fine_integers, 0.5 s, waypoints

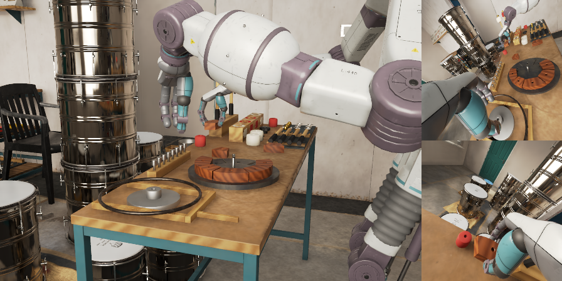R 688 -303 90, 0 0 -100, 100 -6 0, 46, tips 21 26 153, 30 91 154, 6 92 154. L 520 400 215, 0 0 -100, -64 76 0, 50, tips 21 -23 153, 29 -93 154, 6 -93 154. Camera 103 1283 390, 34 -91 -22, -94 -35 1
68821,-30311,8969,-22822,-21581,-70,4571,2112,2557,15310,2963,9143,15447,557,9194,15433,51989,40031,21507,10770,-29479,60,4990,2136,-2281,15294,2937,-9300,15429,551,-9322,15427

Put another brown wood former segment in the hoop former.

59970,-17362,9584,-28254,-13778,-23,3064,2308,4763,14881,2911,7614,15133,586,8508,15282,52000,40060,21506,10771,-29480,60,5006,2158,-2259,15288,2941,-9236,15427,531,-9368,15434
